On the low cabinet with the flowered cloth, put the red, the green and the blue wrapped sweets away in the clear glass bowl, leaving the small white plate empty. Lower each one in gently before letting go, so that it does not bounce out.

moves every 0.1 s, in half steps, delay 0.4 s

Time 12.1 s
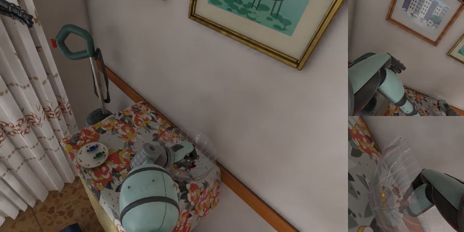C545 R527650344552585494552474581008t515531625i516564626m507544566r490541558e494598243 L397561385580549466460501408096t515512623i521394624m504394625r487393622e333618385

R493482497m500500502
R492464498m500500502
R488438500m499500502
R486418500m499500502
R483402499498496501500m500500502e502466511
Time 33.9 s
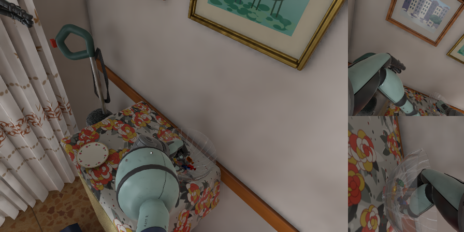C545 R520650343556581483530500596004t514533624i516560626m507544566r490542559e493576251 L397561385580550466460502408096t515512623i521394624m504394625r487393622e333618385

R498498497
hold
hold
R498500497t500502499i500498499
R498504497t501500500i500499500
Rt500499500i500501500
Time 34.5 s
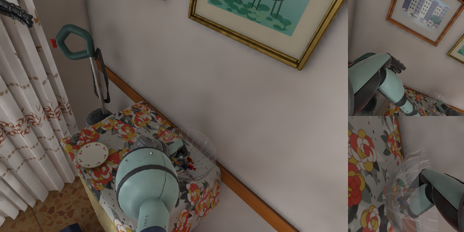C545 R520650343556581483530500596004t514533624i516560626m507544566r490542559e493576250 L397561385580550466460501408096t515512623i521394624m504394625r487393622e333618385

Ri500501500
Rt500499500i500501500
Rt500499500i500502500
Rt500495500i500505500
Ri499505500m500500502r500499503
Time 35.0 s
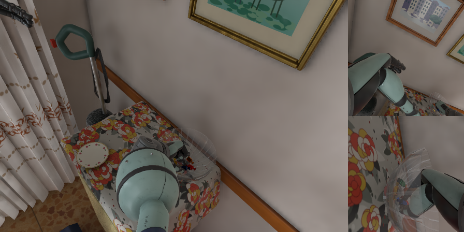C545 R521651343556581483530500596007t514531624i516561626m507544566r490542559e493576251 L397561385580550466460501408096t515512623i521394624m504394625r487393622e333618385

Rt501497500i499504500m500501504r500499505
Rr500499505
R496496498m500500502r500500504
R493484497m499500502
R490470499m499500502
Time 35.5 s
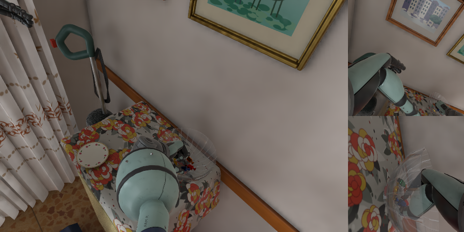C545 R520651343556581483530500596014t514526624i515566626m507544568r490541562e493576251 L397561385580550466460501408096t515512623i521394624m504394625r487393622e333618385

R487448501m500500502
R480428503m500500502
R477414498
R474408488m500500501
R472410470m500499501e494452487
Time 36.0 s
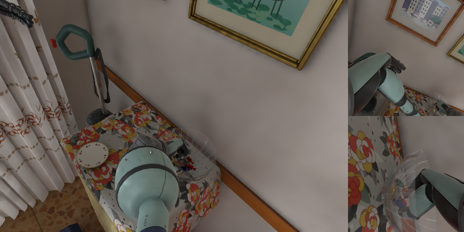C545 R519647343556581483529500596015t515526624i515567626m506545571r490541565e493573250 L397561385580550466460501408096t515512623i521394624m504394625r487393622e333618385

R472416454
R476430439
R480442430
R484458432
R487472445
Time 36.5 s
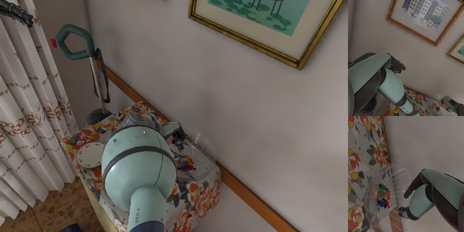C545 R513623339557581483529500596014t515526624i515567626m506544574r490541565e493559243 L397561385580549466460501408096t515512623i521394624m504394625r487393622e333618385

R490486469
hold
hold
R499500498
hold
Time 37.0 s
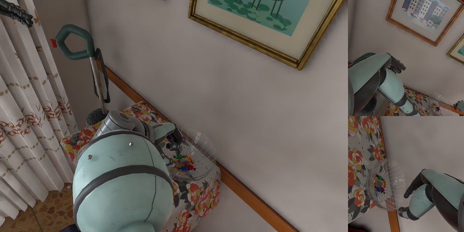C545 R509613324557581483529499596014t515526624i515567626m506543574r490541565e494554229 L397561385580550466460502408096t515512623i521394624m504394625r487393622e333618385

hold
hold
hold
hold
hold
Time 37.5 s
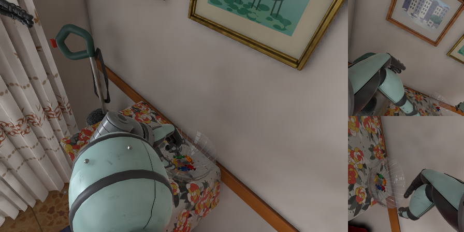C545 R510613324556581483530500596014t515526624i515567626m506543574r490541565e494554229 L397561385580550466460501408096t515512623i521394624m504394625r487393622e333618385

hold
hold
R496498498
hold
hold
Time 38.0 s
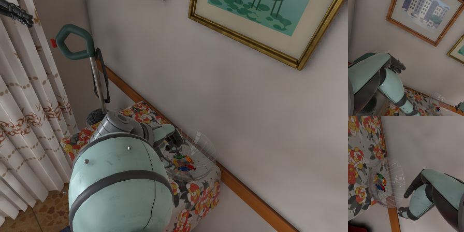C545 R510613324556581483530500596014t515526624i515567626m506543574r490541565e494554229 L397561385580550466460501408096t515512623i521394624m504394625r487393622e333618385

hold
hold
hold
hold
hold
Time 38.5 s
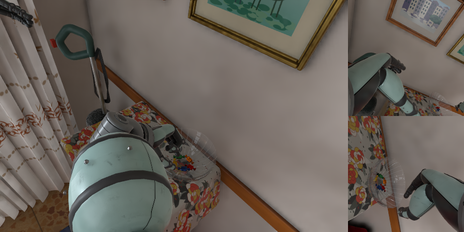C545 R509613324556581483530500596014t515526624i515567626m506543574r490541565e494554229 L397561385580550466460502408096t515512623i521394624m504394625r487393622e333618385

done
